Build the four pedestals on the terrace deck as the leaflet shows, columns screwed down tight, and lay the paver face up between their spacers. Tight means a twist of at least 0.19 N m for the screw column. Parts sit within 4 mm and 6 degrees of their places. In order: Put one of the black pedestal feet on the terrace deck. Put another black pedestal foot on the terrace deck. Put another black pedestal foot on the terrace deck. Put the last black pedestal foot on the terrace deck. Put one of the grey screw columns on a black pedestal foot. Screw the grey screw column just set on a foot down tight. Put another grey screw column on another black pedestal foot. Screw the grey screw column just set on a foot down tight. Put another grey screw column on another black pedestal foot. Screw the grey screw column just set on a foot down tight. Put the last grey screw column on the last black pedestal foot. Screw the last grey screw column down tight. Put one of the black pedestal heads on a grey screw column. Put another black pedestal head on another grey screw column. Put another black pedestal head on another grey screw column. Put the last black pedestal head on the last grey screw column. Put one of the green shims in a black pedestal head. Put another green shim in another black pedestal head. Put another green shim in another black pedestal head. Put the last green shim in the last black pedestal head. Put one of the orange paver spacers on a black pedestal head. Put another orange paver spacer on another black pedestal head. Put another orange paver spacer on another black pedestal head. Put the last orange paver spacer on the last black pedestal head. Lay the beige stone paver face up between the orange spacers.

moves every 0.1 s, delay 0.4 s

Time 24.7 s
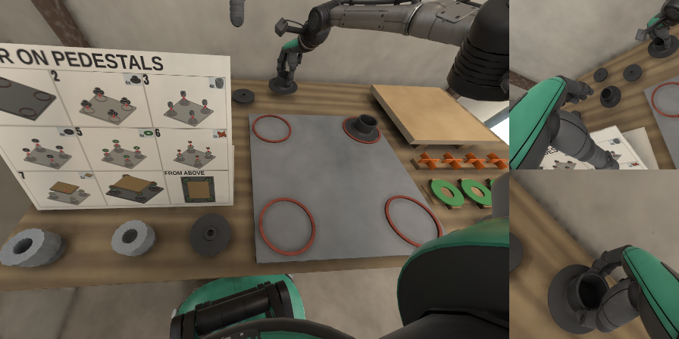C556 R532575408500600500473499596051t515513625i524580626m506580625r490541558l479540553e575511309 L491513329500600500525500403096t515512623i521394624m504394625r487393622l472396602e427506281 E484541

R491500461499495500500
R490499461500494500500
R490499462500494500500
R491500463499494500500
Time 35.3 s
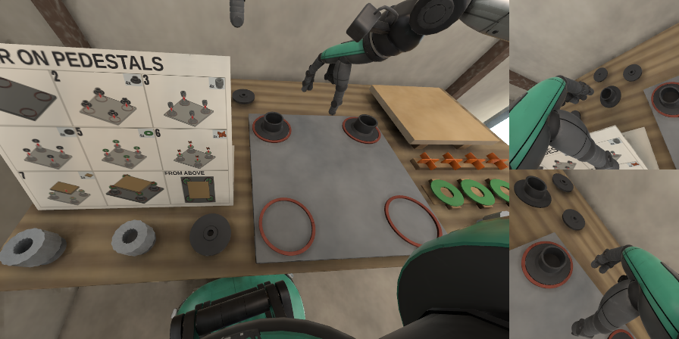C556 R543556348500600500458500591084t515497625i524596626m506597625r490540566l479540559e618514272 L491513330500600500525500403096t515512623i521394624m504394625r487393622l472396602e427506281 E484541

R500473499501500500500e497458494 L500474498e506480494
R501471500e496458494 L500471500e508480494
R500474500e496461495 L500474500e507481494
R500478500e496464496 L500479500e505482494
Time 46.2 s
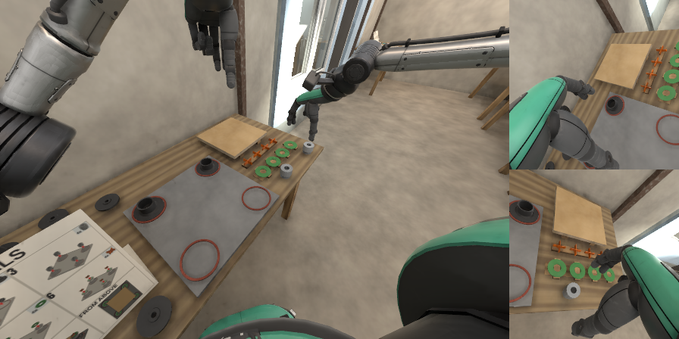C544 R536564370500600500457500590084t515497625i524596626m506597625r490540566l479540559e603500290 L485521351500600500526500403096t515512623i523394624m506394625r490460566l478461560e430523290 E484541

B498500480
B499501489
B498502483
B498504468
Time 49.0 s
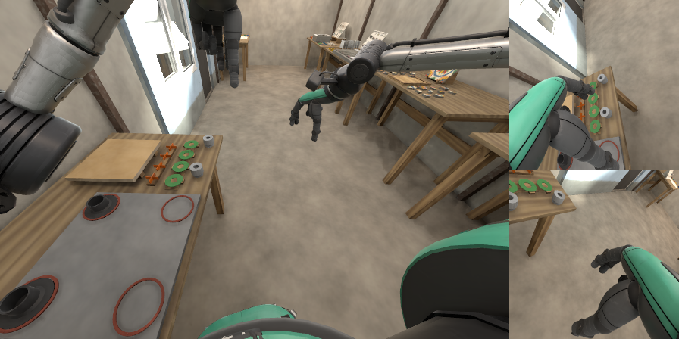C544 R540564368500600500460500592084t515497625i524596626m506597625r490540566l479540559e606500284 L488521351500600500523500403096t515512623i523394624m506394625r490460566l478461560e434523293 E486541

E648515
E638514
E617512
E586509
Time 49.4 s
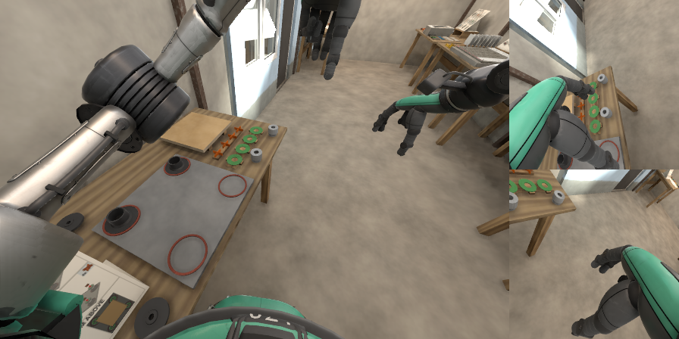C547 R595564337500600500504500600084t515497625i524596626m506597625r490540566l479540559e617499232 L541520344500600500478500402096t515512623i523394624m506394625r490460566l478461560e466522316 E512544

E551506
hold
hold
hold
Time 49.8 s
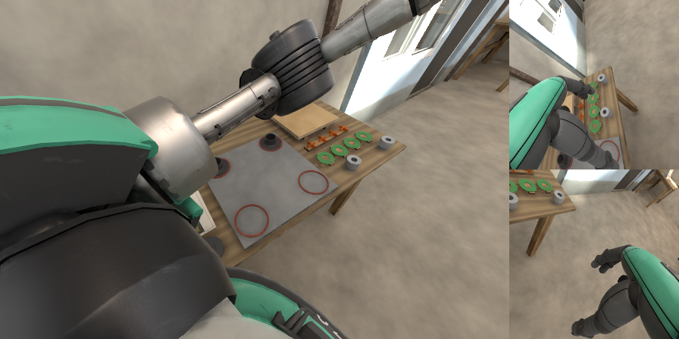C549 R635563269500600500558500582084t515497625i524596626m506597625r490540566l479540559e598498169 L594520304500600500429500430096t515512623i523394624m506394625r490460566l478461560e516522321 E545547

hold
hold
hold
L498501502t500497501i501506501m500503500
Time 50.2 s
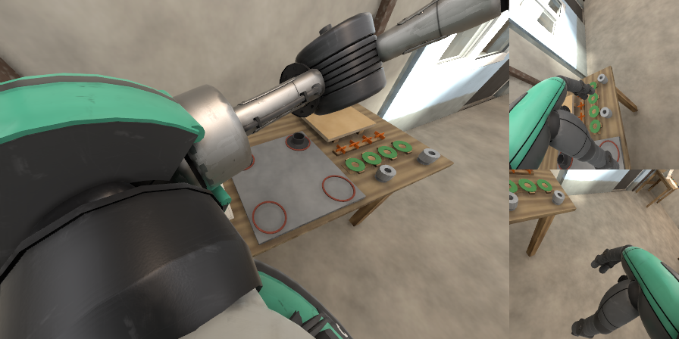C550 R639563252500600500567500574084t515497625i524596626m506597625r490540566l479540559e589498157 L602520292500600500421500439096t515512623i523394624m506394625r490460566l478461560e526522318 E552548

L496502504t500495501i501508501m500505500e495498507
L493504509i500507501m500505500e490496513
Re500501500 L490505513500499500500t500495501m500505500e486496518
L485509518t500495500m500505500e481497524
L481513523500499500500t500494501i500502500m500502500e475498528
Re499499500 L478511528500499500500t500485502i500508501m500506501r500499498l501500498e467493532
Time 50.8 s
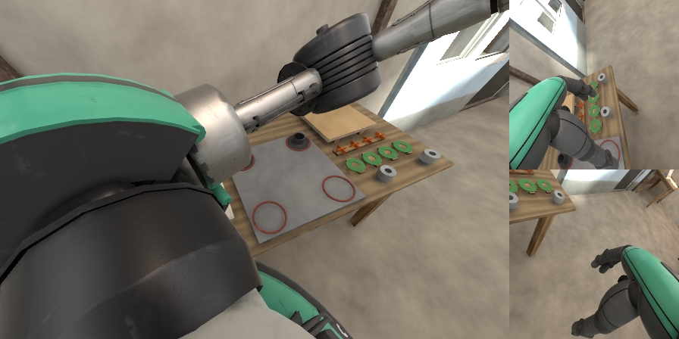C550 R639563252500600500567500574084t515497625i524596626m506597625r490540566l479540559e589499157 L601521293500600500421501439094t515508624i524402625m506397625r490460566l478461560e526522319 E552548

L474516531500498500500t500497500i500501500m500502500r500499500l501500499e461491533
L472520535499498501500t500491501i500503501m500506500r500500498l500500498e457495531
Re500498499 L473517536499498500500t500507498i500496499m500499499r500500501l500500501
L471519536t500507499m500498500e459509523
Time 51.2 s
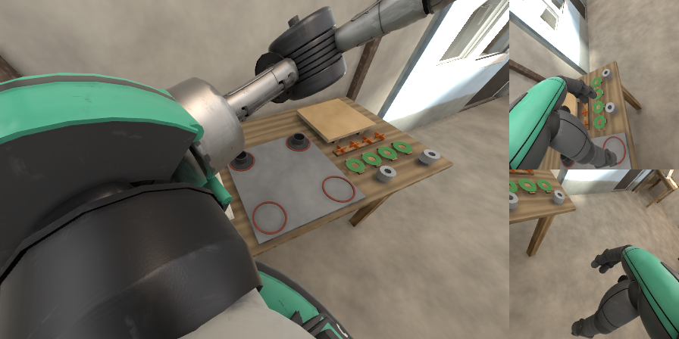C550 R639564252500600500567500574084t515497625i524596626m506597625r490540566l479540559e588499157 L594526302501600501422501438083t515502625i524404626m506402625r490460566l478461560e518522329 E552548

L470524537500498501500
L471515538500498500500
L471520538500498501500
L471519537500498501500
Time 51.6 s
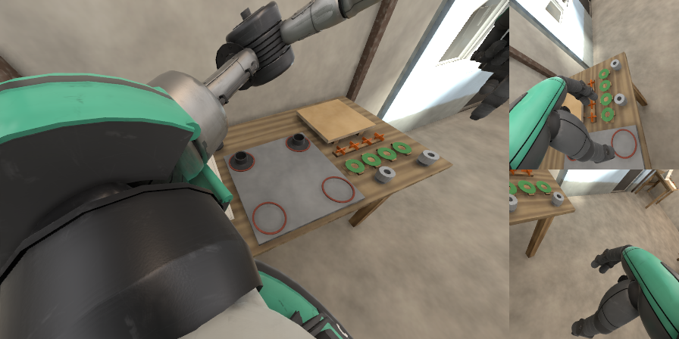C550 R639563252500600500567500574084t515497625i524596626m506597625r490540566l479540559e589498157 L583534316501600500423501436076t515497625i524406626m506406625r490460565l479461559e501519342 E552548

L471518536
L470517534500498500500
L469516532500498500500
L466516532500498500500
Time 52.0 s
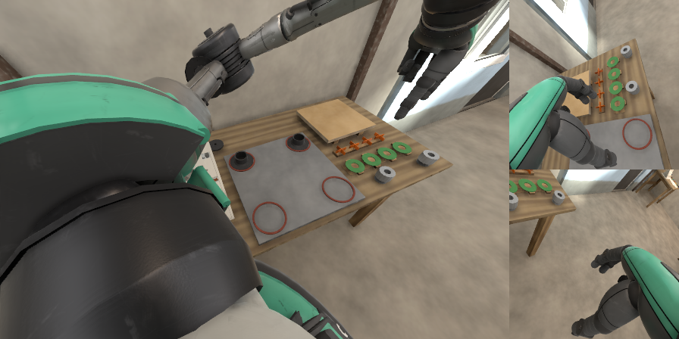C550 R639564252500600500567500574084t515497625i524596626m506597625r490540566l479540559e589499157 L570542333500600500425501434084t515503624i524404625m506404625r490459566l479461560e483526350 E552548

L463515532
L461515530500498501500
L460514528
L460513527500498500500
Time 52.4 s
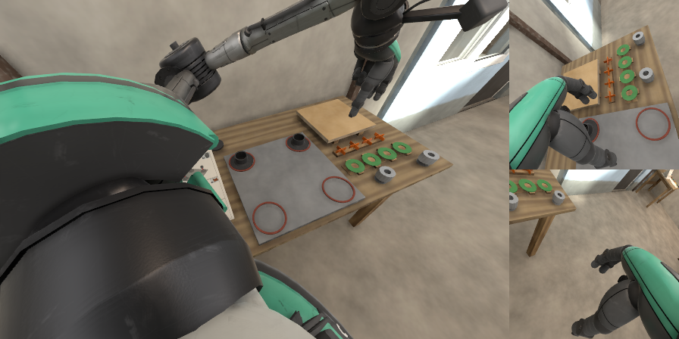C550 R639564252500600500567500574084t515497625i524596626m506597625r490540566l479540559e589499157 L558550347501600500427501432084t515503624i524404625m506404625r490459566l479461560e464531353 E552548

L460511525
L459510524500498500500
L457510524e460492477
L456510524
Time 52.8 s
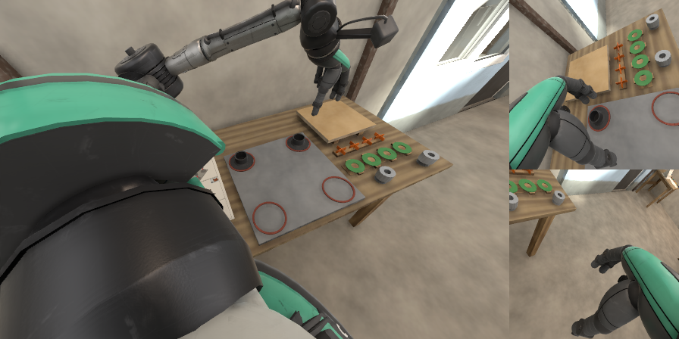C550 R639564252500600500567500574084t515497625i524596626m506597625r490540566l479540559e589499157 L541556360500600500428500430084t515503624i524404625m506404625r490459566l479461560e444532349 E552548

L456509523500498500500
L457508523e471490473
L456510523
L455510523500498500500
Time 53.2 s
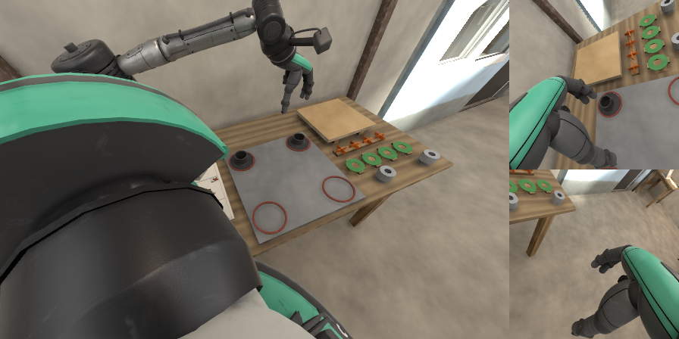C550 R639563251500600500567500574084t515497625i524596626m506597625r490540566l479540559e589498157 L523560371500600500430500429084t515503624i524404625m506404625r490459566l479461560e425527341 E552548

L454509522
L454510520500498501500
L453511518e485498478
L454512516500499500500
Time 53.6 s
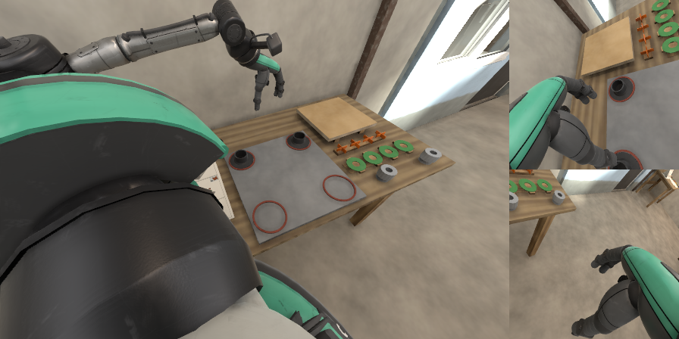C550 R638562251500600500567500574084t515497625i524596626m506597625r490540566l479540559e588498157 L504563381500600501431501427084t515503624i524404625m506404625r490459566l479461560e411522329 E552548

L455514514500498500500
L455516511
L456517509500499500500
L456518507500499500500
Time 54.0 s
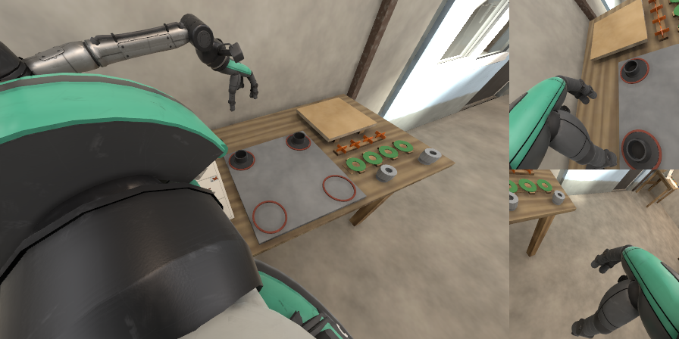C550 R639562251500600500567500574084t515497625i524596626m506597625r490540566l479540559e588499157 L484568389500600500433500426084t515503624i524404625m506404625r490459566l479461560e403520318 E552548

L455520505500498500500
L455520503
L454520502500499500500e493510485
L454520501
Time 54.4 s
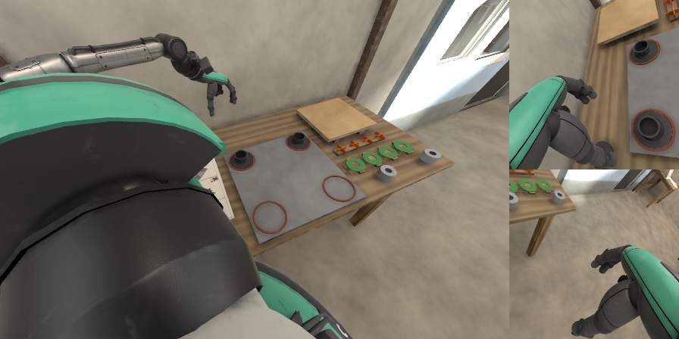C550 R639563251500600500567500574084t515497625i524596626m506597625r490540566l479540559e589498157 L465575394500600500435500424084t515503624i524404625m506404625r490459566l479461560e399520310 E552548

L455520501500499500500
L457520501
L459519502500499501500
L463517501500498501500
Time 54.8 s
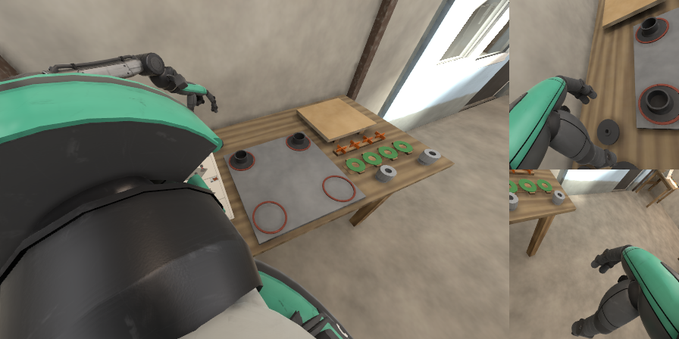C550 R639563251500600500567500574084t515497625i524596626m506597625r490540566l479540559e589499157 L446585396501600500436501423084t515503624i524404625m506404625r490459566l479461560e396523303 E552548

L468514501
L474511501
L480508500
L487505500
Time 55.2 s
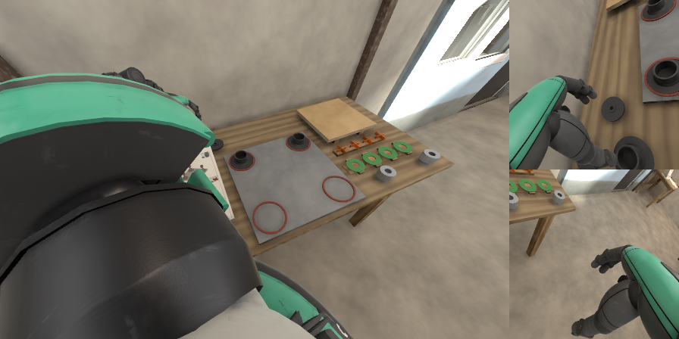C550 R639563251500600500567500574084t515497625i524596626m506597625r490540566l479540559e589498157 L428593396500600500437500422084t515503624i524404625m506404625r490459566l479461560e394528299 E552548

L493503500
L497502500
hold
hold
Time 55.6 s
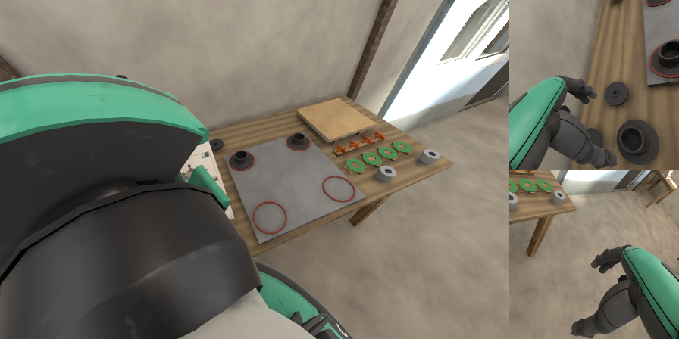C550 R639563251500600500567500574084t515497625i524596626m506597625r490540566l479540559e589498157 L418598397500600500438500422084t515503624i524404625m506404625r490459566l479461560e394531298 E552548

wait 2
Le501485503
Le502475506
Le504474507
Le504476507
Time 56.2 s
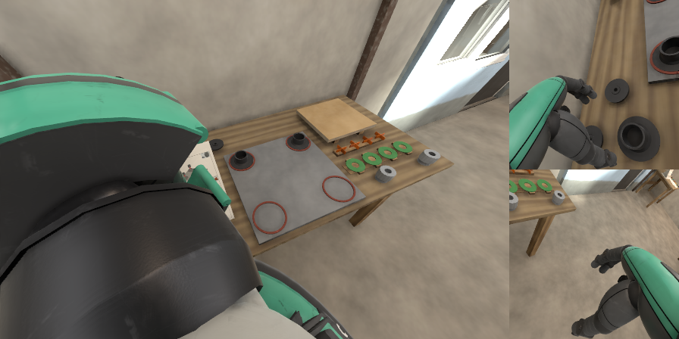C550 R639563251500600500567500574084t515497625i524596626m506597625r490540566l479540559e589498157 L416598397500600500438500422084t515503624i524404625m506404625r490459566l479461560e394532298 E552548

Le505478508
Le506478508
Le506484507
hold
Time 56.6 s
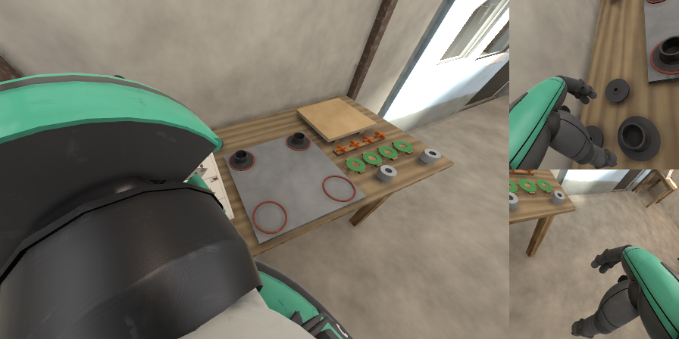C550 R639563251500600500567500574084t515497625i524596626m506597625r490540566l479540559e589498157 L416598397500600500438500422084t515503624i524404625m506404625r490459566l479461560e395523300 E552548

hold
hold
hold
L500502500
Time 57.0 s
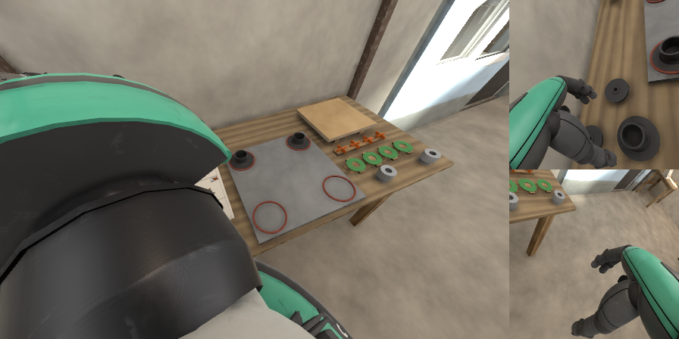C550 R639563251500600500567500574084t515497625i524596626m506597625r490540566l479540559e589498157 L416598397500600500438500422084t515503624i524404625m506404625r490459566l479461560e397515304 E552548

L501505500
L501510500
L500515500
L499520500
L498525500
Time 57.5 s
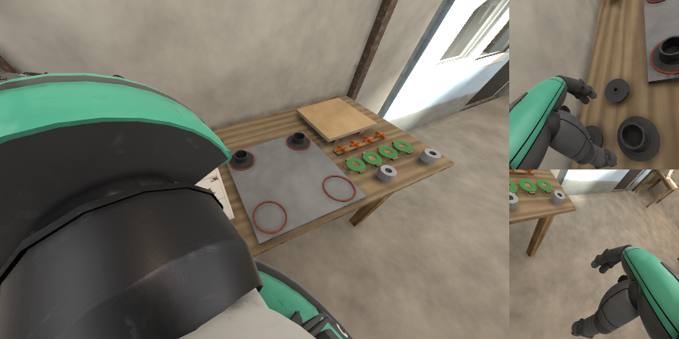C550 R639563251500600500567500574084t515497625i524596626m506597625r490540566l479540559e589498157 L416598397500600500438500422084t515503624i524404625m506404625r490459566l479461560e397515304 E552548

L499530500e499521505
L499533500
L500531500
L500527500
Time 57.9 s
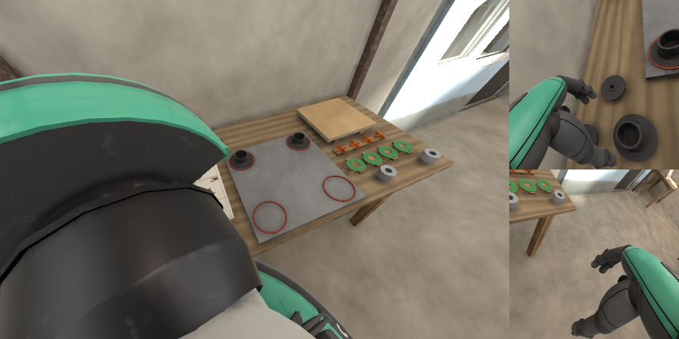C550 R639563251500600500567500574084t515497625i524596626m506597625r490540566l479540559e589498157 L416606397500600500438500422084t515503624i524404625m506404625r490459566l479461560e397518305 E552548

L500522500
L500517500
L500511500
L500507500
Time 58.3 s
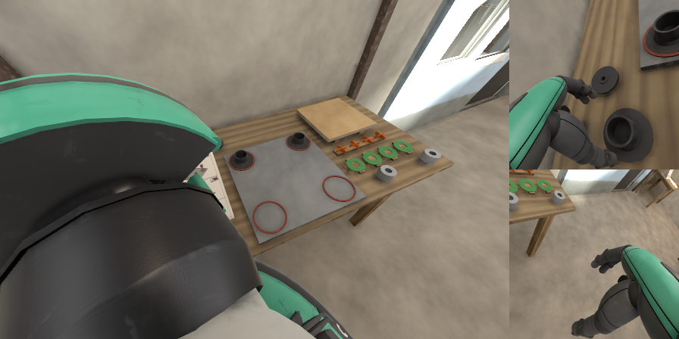C550 R639563251500600500567500574084t515497625i524596626m506597625r490540566l479540559e589498157 L416619397500600500438500422084t515503624i524404625m506404625r490459566l479461560e397527308 E552548

hold
hold
hold
hold
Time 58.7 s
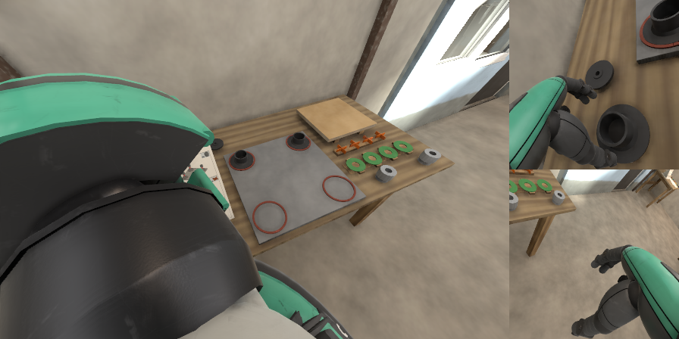C550 R639563251500600500567500574084t515497625i524596626m506597625r490540566l479540559e589498157 L416626397500600500438500422084t515503624i524404625m506404625r490459566l479461560e398532310 E552548

L500502499
L500505499
L500509500
L501513500
L500517499e501515500
